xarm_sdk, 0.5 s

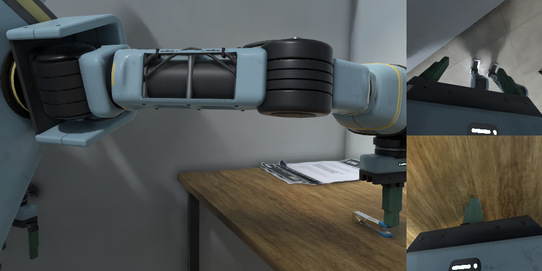R 421 -693 787, -3 -4 -100, -69 72 -1, 0. L 317 191 595, 0 0 -100, 0 -100 0, 110. Camera -429 -737 1055, 88 45 -14, 46 -89 0
right.set_servo_cartesian([420.9, -692.9, 786.8, -179.6, -2.6, -136.0])
right.set_gripper_position(0)
left.set_servo_cartesian([316.7, 191.0, 594.9, 179.9, 0.0, 0.0])
left.set_gripper_position(850)

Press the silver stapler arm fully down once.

right.set_servo_cartesian([427.2, -686.5, 826.6, -179.8, -2.9, -136.0])
right.set_gripper_position(2)
left.set_servo_cartesian([317.2, 190.4, 595.3, 180.0, 0.0, 0.0])
